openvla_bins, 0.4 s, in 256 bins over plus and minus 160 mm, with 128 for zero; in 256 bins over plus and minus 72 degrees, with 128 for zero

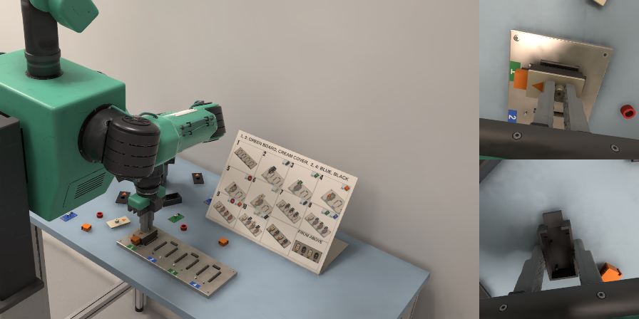R -282 64 2077, -9 86 50, -100 -7 -6, 35. L -274 198 1771, -9 86 49, 59 -35 73, 11. Base. Camera 1126, 8 -87 -49

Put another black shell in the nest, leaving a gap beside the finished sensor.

128 128 128 128 128 128 58 127 131 130 128 128 128 1 128 128 128
